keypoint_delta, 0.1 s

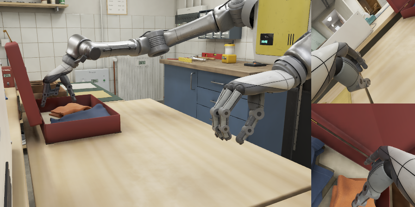R -378 243 1071, 4 100 2, -92 5 -38, 70, tips 9 -9 133, 17 108 136, 7 47 80, -11 43 72. L 147 187 528, -31 94 -15, 93 33 18, 26, tips 15 -30 134, 25 -72 135, 6 -72 135, -11 -72 132. Base. Camera 311, 0 23 97, 100 1 0

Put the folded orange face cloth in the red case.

R502500501487501488508499509t502511501i500490500m500500500r500501500 L500500500t500501500i500499500m500500500 B500500500
